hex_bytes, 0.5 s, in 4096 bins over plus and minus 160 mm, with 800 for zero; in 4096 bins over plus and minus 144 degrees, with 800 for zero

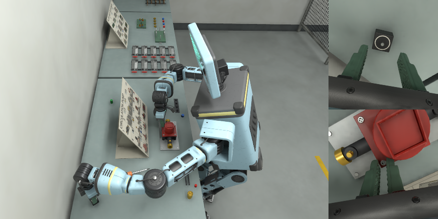R 42 1191 1072, 13 99 -11, -18 -9 -98, 12. L -300 1196 590, 0 100 0, 61 -1 -79, 50. Base. Camera 1260, 3 70 71, 100 -4 0

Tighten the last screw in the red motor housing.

80C8068118067F778EE4F8008008008008008008C4800800800
